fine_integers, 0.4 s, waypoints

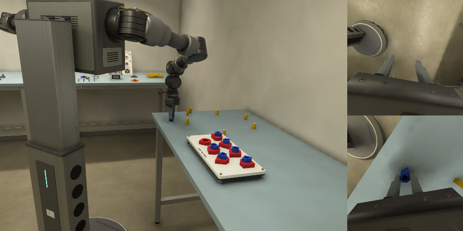R 527 -219 880, 0 0 -100, 99 11 0, 25. L 344 480 1005, 0 0 -100, 84 54 0, 56. Base. Camera -783 -839 1357, 86 40 -31, 43 -90 4
52719,-21901,88040,20938,23405,-15,2541,34436,47969,100507,-15067,-27519,-20,5581,0,0,0

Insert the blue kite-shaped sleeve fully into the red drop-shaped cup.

52147,-22495,90005,20521,23773,-30,2190,34441,47969,100503,-15066,-27517,-24,5581,2,-1,-4
